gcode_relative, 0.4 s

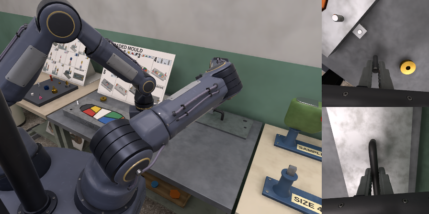R 630 -392 843, 0 0 -100, 96 -29 0, 13. L 371 -146 850, 0 0 -100, 39 -92 0, 11. Base. Camera -252 -375 1391, 82 22 -53, 27 -96 1

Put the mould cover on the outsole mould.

T1 G91 G1 X0.3 Y0.2 Z-0.3 A0.0 B0.0 C0.0 S0.0
T2 G91 G1 X0.4 Y2.2 Z11.2 A0.0 B0.0 C0.0 S0.0
